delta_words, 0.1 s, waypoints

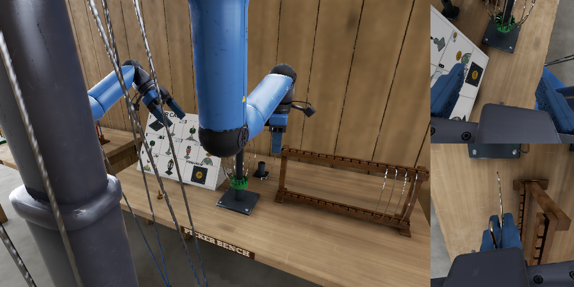R 190 323 696, 1 100 0, 29 0 96, 6. L -151 252 813, 64 74 -21, -32 0 -95, 94. Base. Camera 1309, -1 40 92, 100 3 0

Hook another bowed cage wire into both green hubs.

R left 24 away 32 ccw 9 close 5 L right 1 tipaway 0 B500500500
